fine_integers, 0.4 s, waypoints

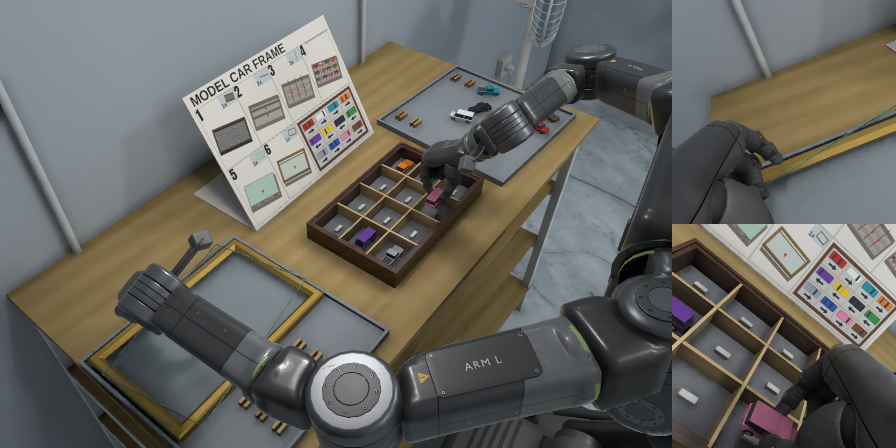R 424 -149 74, 1 0 -100, 100 -10 1, 7, tips 15 31 124, 16 59 125, 6 45 62, -10 43 56, -22 41 51. L 671 354 95, -2 -31 -95, -100 5 0, 55, tips 15 1 124, 15 -94 125, 6 -44 74, -10 -40 66, -22 -39 60. Base. Camera 129 701 868, 38 -60 -71, -85 -52 -1
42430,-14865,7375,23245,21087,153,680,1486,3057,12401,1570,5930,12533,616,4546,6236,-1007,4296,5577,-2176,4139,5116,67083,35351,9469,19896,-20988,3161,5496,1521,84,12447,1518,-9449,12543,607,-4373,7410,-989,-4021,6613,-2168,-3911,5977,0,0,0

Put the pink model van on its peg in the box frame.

42324,-14781,7246,23400,20882,16,0,1581,4394,12029,1768,4625,12037,611,4545,6223,-1021,4327,5549,-2138,4136,5121,67070,35331,9502,19904,-21001,3154,5475,1516,97,12463,1523,-9462,12566,607,-4390,7325,-990,-4023,6624,-2164,-3973,5931,1,12,2
